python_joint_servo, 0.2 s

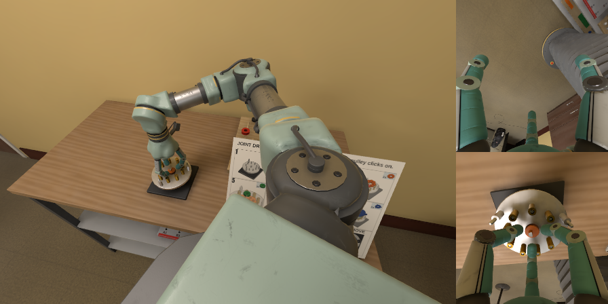R joints 79 57 -94 106 -128 95 39, 460 -317 81, 0 0 -100, -95 30 0, 34, tips 0 -25 146, 21 12 146, -22 13 146. L joints 112 60 -75 122 -119 146 -79, 346 292 384, 0 0 -100, 0 -100 0, 142, tips 0 82 147, 71 -41 147, -71 -41 147. Torso joints 444. Base. Head -58 48. Camera 67 -67 628, 35 -57 -74, -85 -53 0
right.servo_j([1.385, 0.998, -1.639, 1.856, -2.232, 1.654, 0.688])
right.gripper.move(0.034)
right.move_thumb(0.000, -0.025, 0.146)
right.move_index(0.021, 0.012, 0.146)
right.move_middle(-0.022, 0.013, 0.146)
left.servo_j([1.957, 1.052, -1.301, 2.135, -2.080, 2.552, -1.383])
left.gripper.move(0.142)
left.move_thumb(0.000, 0.082, 0.147)
left.move_index(0.071, -0.041, 0.147)
left.move_middle(-0.071, -0.041, 0.147)
torso.move(0.444)
base.move(0.000, 0.000, 0.000)
head.move(-1.015, 0.837)

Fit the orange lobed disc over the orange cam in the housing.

right.servo_j([1.390, 0.999, -1.639, 1.859, -2.230, 1.660, 0.687])
right.gripper.move(0.038)
right.move_thumb(0.000, -0.030, 0.146)
right.move_index(0.025, 0.015, 0.146)
right.move_middle(-0.025, 0.015, 0.146)
head.move(-1.013, 0.837)
